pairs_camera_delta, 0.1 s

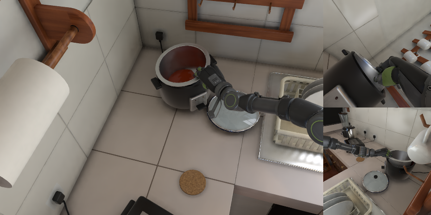R 148 -115 1170, -19 -8 98, -53 -83 -17, 2, tips 13 48 111, 25 67 113, 6 64 114, -12 48 56, -26 46 51. Camera 1979, -10 -59 -80

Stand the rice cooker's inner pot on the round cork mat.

position x=-3 y=-10 z=-15 rotation rx=+1.0 ry=-0.5 rz=+0.2 grip=-2 thumb thumb_x=+10 thumb_y=+29 thumb_z=-18 index index_x=-2 index_y=-15 index_z=-4 middle middle_x=-1 middle_y=-21 middle_z=-13 ring ring_x=+0 ring_y=-1 ring_z=+1 little little_x=+0 little_y=+0 little_z=+0
